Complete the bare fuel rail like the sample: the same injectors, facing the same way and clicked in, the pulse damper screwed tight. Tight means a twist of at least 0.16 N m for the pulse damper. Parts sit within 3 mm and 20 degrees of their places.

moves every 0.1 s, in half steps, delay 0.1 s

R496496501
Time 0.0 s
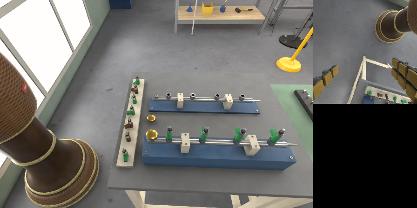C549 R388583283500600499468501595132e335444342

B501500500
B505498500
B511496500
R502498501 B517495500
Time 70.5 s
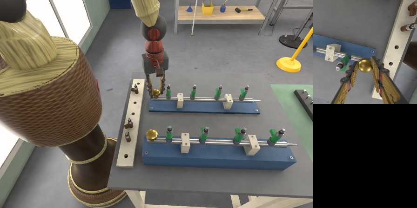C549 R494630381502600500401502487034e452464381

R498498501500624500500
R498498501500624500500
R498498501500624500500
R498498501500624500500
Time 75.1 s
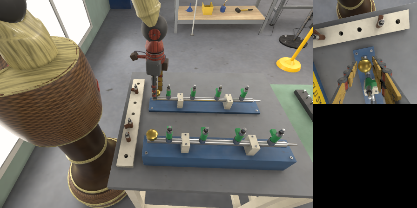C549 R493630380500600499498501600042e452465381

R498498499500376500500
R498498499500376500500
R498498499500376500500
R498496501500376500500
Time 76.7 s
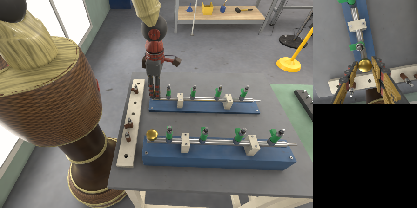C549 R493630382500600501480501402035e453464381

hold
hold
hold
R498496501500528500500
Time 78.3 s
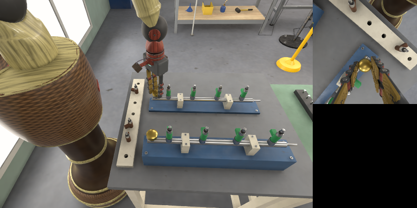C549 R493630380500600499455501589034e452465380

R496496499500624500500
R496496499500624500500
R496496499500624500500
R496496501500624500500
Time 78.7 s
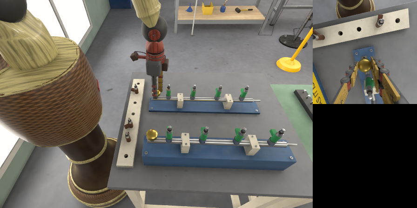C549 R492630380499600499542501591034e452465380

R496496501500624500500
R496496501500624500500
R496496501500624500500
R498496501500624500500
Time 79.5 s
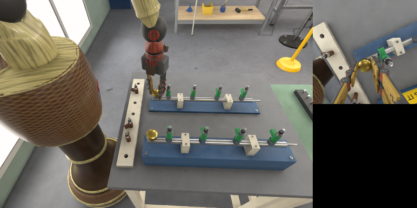C549 R492631381499600501585501448034e453465380

R498496501500624500500
R498496501500598500500
R498496501500550500500
hold
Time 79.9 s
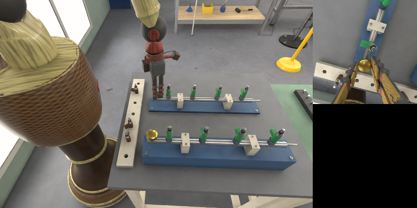C549 R492631382500600501524501403034e453465381

R498496501500502500500
hold
hold
R498496501500500500515
R498496501500500500509
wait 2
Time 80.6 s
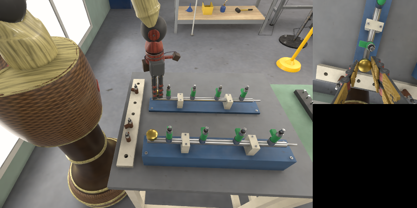C549 R492631382500600501523501403034e453465381

hold
hold
hold
hold
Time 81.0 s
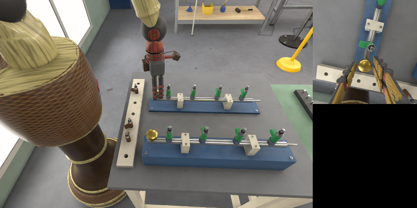C549 R492630382500600501523501403043e453465381

R498498499500476500500
R498498499500436500500
R498496499500406500500
R498496501500394500500
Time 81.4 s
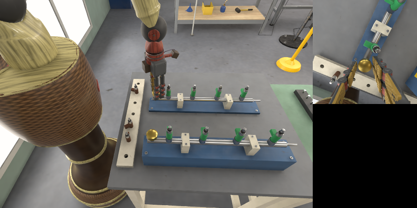C549 R492631382499600501551501414043e453465381

R498496501500394500500
R498498501500394500500
R498498499500394500500
R498498499500394500500
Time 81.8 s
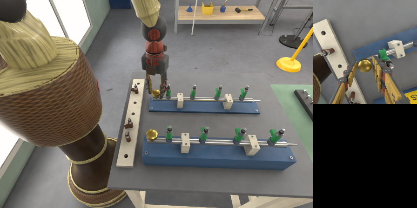C549 R492631381499600500599501483043e453465381

R498496499500394500500
R498496501500394500500
R498496501500392500500
R498498501501392502500
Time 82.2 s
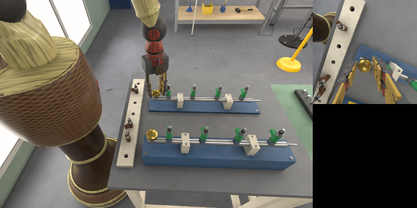C549 R492630381499600499587501549043e453465381

R498498499501394502500
R498498499500394500500
R498496499499394498500
R498496501500394500500
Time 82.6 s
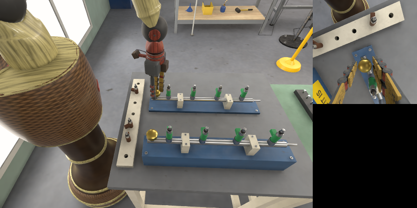C549 R492631380499600499528501596043e453465381

R498496501500416500500
R498498501500458500500
hold
R498498499500500500500
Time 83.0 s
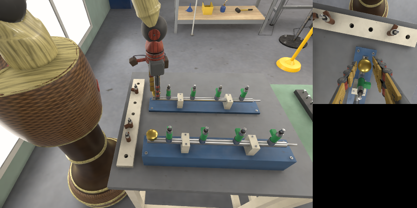C549 R493631380500600499481501598043e453465381

R498496499500500500483
hold
hold
hold
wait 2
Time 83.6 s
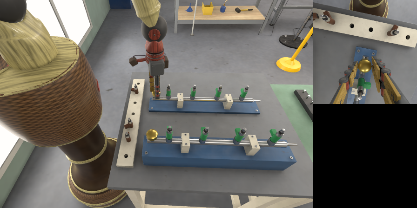C549 R493630380500600499481501598035e453465381

hold
hold
R500498500500522500500
R500498500500562500500
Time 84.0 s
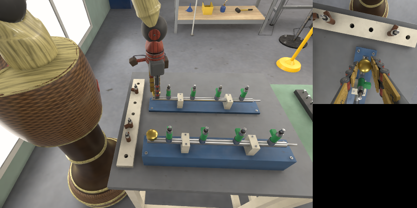C549 R493630380500600499482501598034e453465381

R498498501500592500500
R498498501499602498500
R498498501499604498500
R500498500500604500500
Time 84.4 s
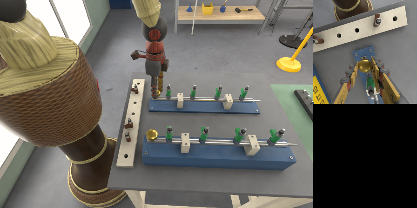C549 R492630380499600499537501593034e453465381

R499498498500602500500
R498496499500602500500
R498496499499602498500
R498496499500604500500
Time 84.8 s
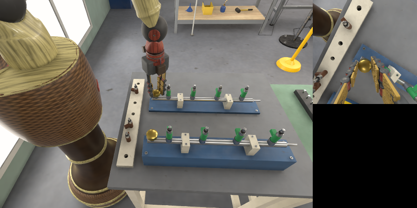C549 R492630381498600500590501543034e453465380

R498496499500604500500
R498496499500604500500
R498496501500600500500
R498496501500590500500
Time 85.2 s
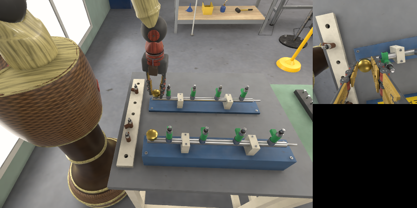C549 R492631381499600501596502471035e453465380

R498496499500574500500
R498498501500554500500
R498496501500534500500
hold
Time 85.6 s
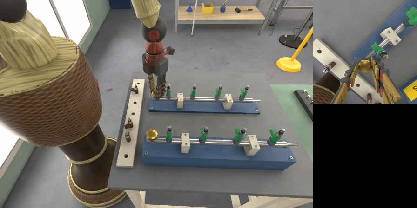C549 R492631382500600501567501425035e453465380

hold
R498496499500502500500
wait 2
R498496499500502500515
R498496499500502500508
hold
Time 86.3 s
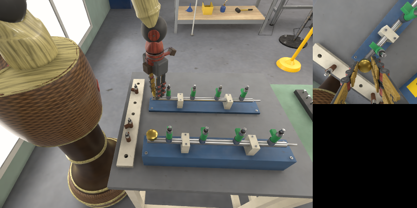C549 R492631382499600501564501423034e453465380

hold
hold
hold
R498498501
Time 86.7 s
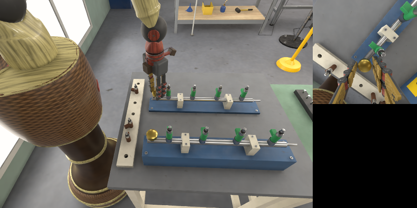C549 R492631382499600501564501423042e453465380

hold
R498492501
R498484501
R498464501
R496438501
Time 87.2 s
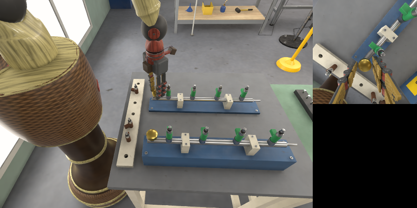C549 R492628382499600501564501423042e451462380

R496412499
R496394499
R498392499500500500523
R498406499
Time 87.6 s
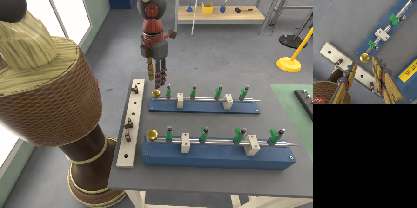C549 R492608382500600501564501423042e436449380

R498434501
R500462500
R500482500
Re496510501
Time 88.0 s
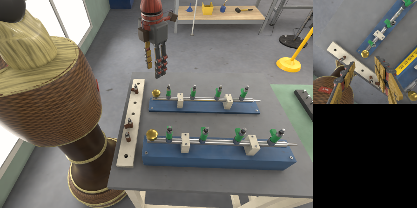C549 R491599382500600501564501423058e430445380

hold
hold
hold
hold
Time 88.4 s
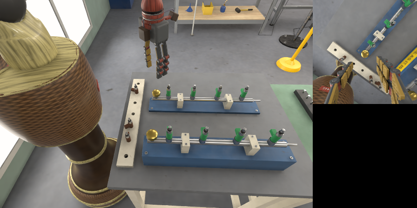C549 R492598382500600501564501423065e429445380

hold
hold
hold
hold
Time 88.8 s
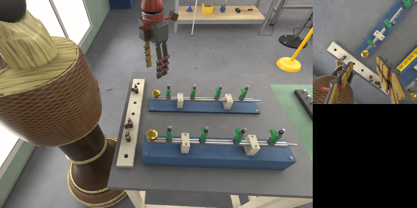C549 R492598382500600501564501423065e429445380

hold
hold
hold
hold
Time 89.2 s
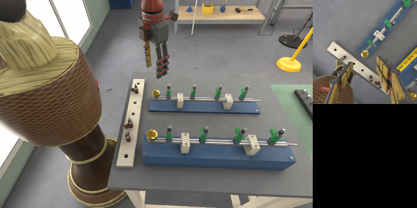C549 R492598382500600501564501423065e429445380

done
